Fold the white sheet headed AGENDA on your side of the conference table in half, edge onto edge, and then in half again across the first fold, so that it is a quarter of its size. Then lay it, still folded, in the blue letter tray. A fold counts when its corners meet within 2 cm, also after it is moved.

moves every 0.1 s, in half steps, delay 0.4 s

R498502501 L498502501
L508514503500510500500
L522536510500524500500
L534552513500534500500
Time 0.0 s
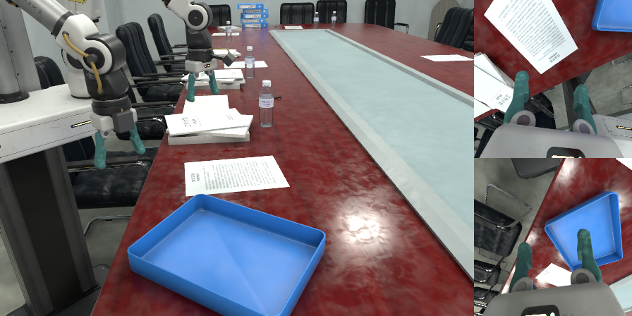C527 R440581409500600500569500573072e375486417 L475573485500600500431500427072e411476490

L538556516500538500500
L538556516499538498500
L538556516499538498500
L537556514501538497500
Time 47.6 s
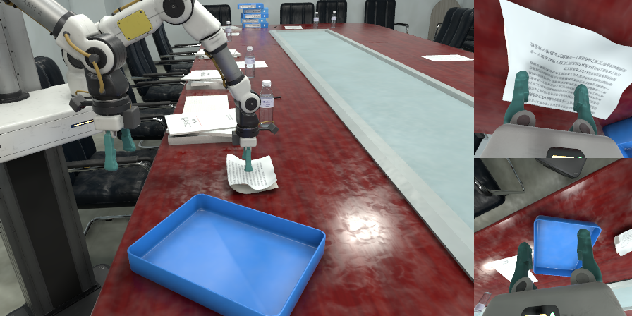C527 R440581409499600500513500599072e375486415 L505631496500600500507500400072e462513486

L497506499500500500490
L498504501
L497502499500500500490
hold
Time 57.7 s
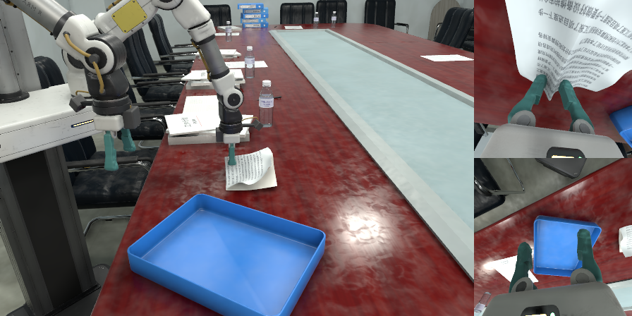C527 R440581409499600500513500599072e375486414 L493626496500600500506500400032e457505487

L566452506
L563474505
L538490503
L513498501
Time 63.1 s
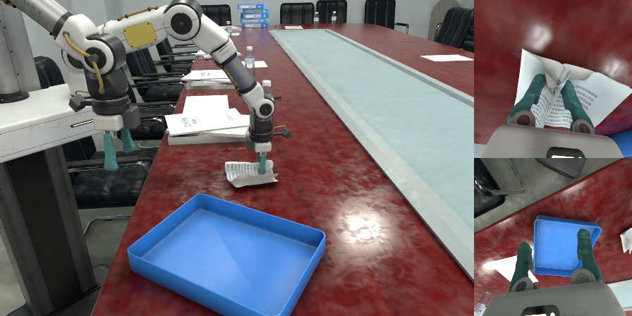C527 R440581409499600500513500599072e375486414 L515634497500600500512500401023e466523487

L498508501500500500494
L498508501500500500495
hold
L498506501
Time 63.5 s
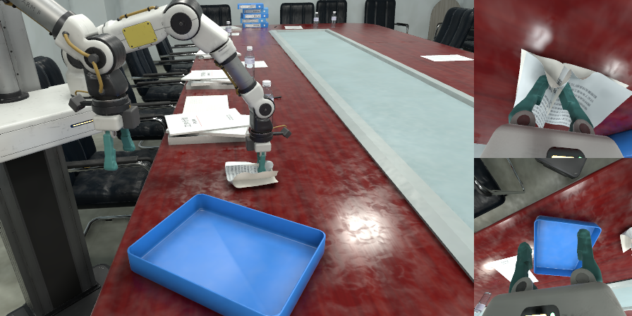C527 R440581409500600500513500599072e375486414 L515634497500600500512500401011e466523486

L498498501
L498468501
L498434501
L498406501
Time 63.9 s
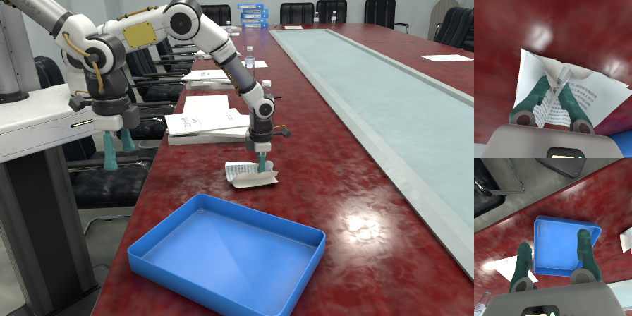C527 R440581409500600500513500599072e375486414 L515634497500600500512500401008e466523486

L498402501
L498434501
R498502501 L497474499
hold
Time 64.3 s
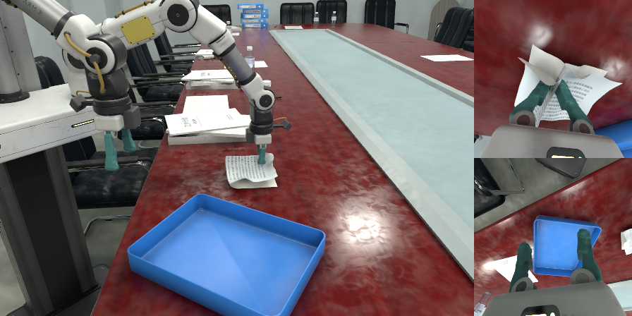C527 R440581409499600500513500599072e375486415 L515626497500600500512500401004e464518486

hold
hold
hold
hold
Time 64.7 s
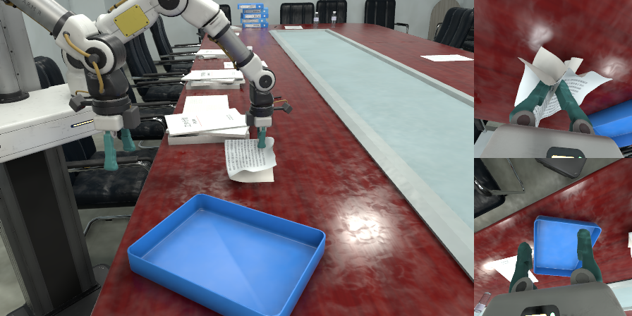C527 R440581409499600500513500599072e375486414 L515614497500600500512500401004e459509485

L498530501
L498558501
L498570501
L499558498500500500519
L497536499
hold
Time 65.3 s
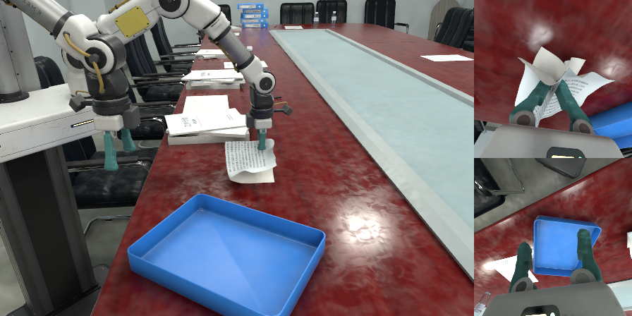C527 R440581409499600500513500599072e375486415 L515618497500600500512500401004e460510485

hold
hold
hold
L498498501499500498529
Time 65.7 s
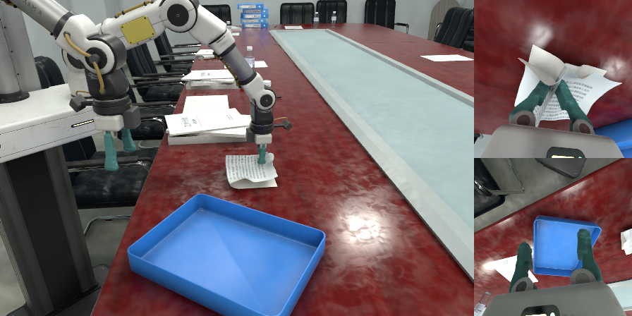C527 R440581409499600500513500599072e375486415 L515628497499600500512500401004e464518486

L498490501
L497478499500500500535
L487454490e481464482
L476432480
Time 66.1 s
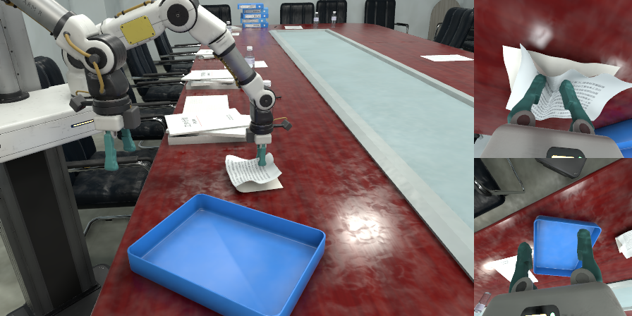C527 R440581409499600500513500599072e375486415 L515628497500600500512500401027e464518486

L464416472
L459418472
L470446481
hold
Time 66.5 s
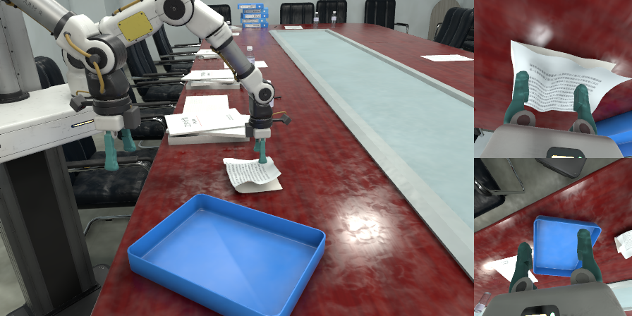C527 R440581409499600500513500599072e375486415 L514621496500600500512500401072e462514485

hold
hold
L498500501
L486514498500498500500
